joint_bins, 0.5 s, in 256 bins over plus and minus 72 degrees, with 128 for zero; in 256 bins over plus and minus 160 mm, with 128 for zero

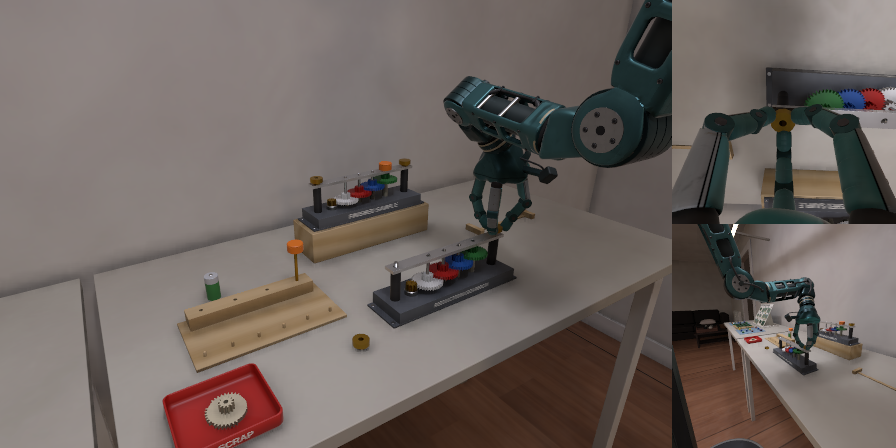R joints -1 10 87 -39 -111 -76, 412 -57 909, 0 0 -100, 39 92 0, 19, tips 0 -19 152, 15 9 151, -15 9 151. Torso joints 836. Base. Camera -151 546 1257, 83 -39 -40, -44 -90 -3

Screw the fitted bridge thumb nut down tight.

128 128 128 128 128 128 50 128 104 140 152 143 144 104 143 143 128 128 128 128
